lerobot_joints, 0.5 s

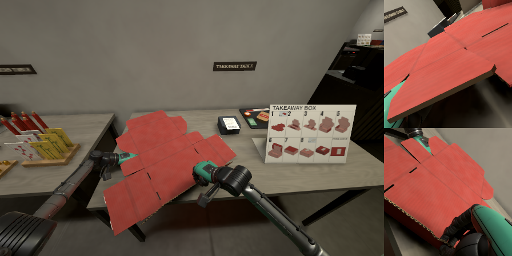R joints 4 30 -30 125 18 -63 12, 403 -65 852, 12 7 -99, 84 52 14, 2, tips 15 41 123, 20 57 126, 4 58 126, -12 58 121, -27 58 109. L joints 40 25 -26 41 97 -59 -91, 579 223 745, 15 -28 -95, -46 83 -32, 30, tips 56 -104 75, 27 -143 97, 4 -153 102, -18 -145 97, -40 -124 85. Torso joints 300. Base. Head -5 35. Camera 119 -7 1367, 77 -7 -63, -9 -100 1
{"right_j1.pos": 3.8, "right_j2.pos": 30.1, "right_j3.pos": -30.4, "right_j4.pos": 125.3, "right_j5.pos": 18.3, "right_j6.pos": -62.7, "right_j7.pos": 11.7, "right_grip.pos": 2, "right_thumb_x.pos": 15.1, "right_thumb_y.pos": 41.0, "right_thumb_z.pos": 123.0, "right_index_x.pos": 20.4, "right_index_y.pos": 57.2, "right_index_z.pos": 125.7, "right_middle_x.pos": 4.3, "right_middle_y.pos": 58.5, "right_middle_z.pos": 125.8, "right_ring_x.pos": -12.0, "right_ring_y.pos": 58.0, "right_ring_z.pos": 121.0, "right_little_x.pos": -26.9, "right_little_y.pos": 58.3, "right_little_z.pos": 109.4, "left_j1.pos": 40.3, "left_j2.pos": 25.3, "left_j3.pos": -26.4, "left_j4.pos": 40.9, "left_j5.pos": 96.9, "left_j6.pos": -59.5, "left_j7.pos": -91.0, "left_grip.pos": 31, "left_thumb_x.pos": 55.8, "left_thumb_y.pos": -103.6, "left_thumb_z.pos": 74.5, "left_index_x.pos": 26.8, "left_index_y.pos": -143.5, "left_index_z.pos": 96.8, "left_middle_x.pos": 4.1, "left_middle_y.pos": -153.3, "left_middle_z.pos": 101.8, "left_ring_x.pos": -17.5, "left_ring_y.pos": -144.9, "left_ring_z.pos": 97.4, "left_little_x.pos": -39.6, "left_little_y.pos": -123.7, "left_little_z.pos": 84.6, "t1.pos": 299.9, "forward.pos": 0.0, "left.pos": 0.0, "turn_left.pos": 0.0, "pan.pos": -4.9, "tilt.pos": 35.1}

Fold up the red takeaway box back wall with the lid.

{"right_j1.pos": 3.8, "right_j2.pos": 30.1, "right_j3.pos": -30.4, "right_j4.pos": 125.3, "right_j5.pos": 18.2, "right_j6.pos": -62.6, "right_j7.pos": 11.7, "right_grip.pos": 29, "right_thumb_x.pos": 15.0, "right_thumb_y.pos": 23.8, "right_thumb_z.pos": 123.9, "right_index_x.pos": 20.3, "right_index_y.pos": 72.1, "right_index_z.pos": 125.7, "right_middle_x.pos": 4.2, "right_middle_y.pos": 73.0, "right_middle_z.pos": 125.7, "right_ring_x.pos": -12.0, "right_ring_y.pos": 72.8, "right_ring_z.pos": 121.0, "right_little_x.pos": -26.8, "right_little_y.pos": 73.2, "right_little_z.pos": 109.4, "left_j1.pos": 40.2, "left_j2.pos": 25.4, "left_j3.pos": -26.4, "left_j4.pos": 41.0, "left_j5.pos": 96.9, "left_j6.pos": -59.5, "left_j7.pos": -90.9, "left_grip.pos": 31, "left_thumb_x.pos": 55.9, "left_thumb_y.pos": -103.5, "left_thumb_z.pos": 74.5, "left_index_x.pos": 26.5, "left_index_y.pos": -143.3, "left_index_z.pos": 96.3, "left_middle_x.pos": 4.1, "left_middle_y.pos": -153.1, "left_middle_z.pos": 102.3, "left_ring_x.pos": -17.6, "left_ring_y.pos": -145.1, "left_ring_z.pos": 97.2, "left_little_x.pos": -39.7, "left_little_y.pos": -124.3, "left_little_z.pos": 84.2, "t1.pos": 299.9, "forward.pos": 0.0, "left.pos": 0.1, "turn_left.pos": 0.0, "pan.pos": -4.9, "tilt.pos": 35.1}
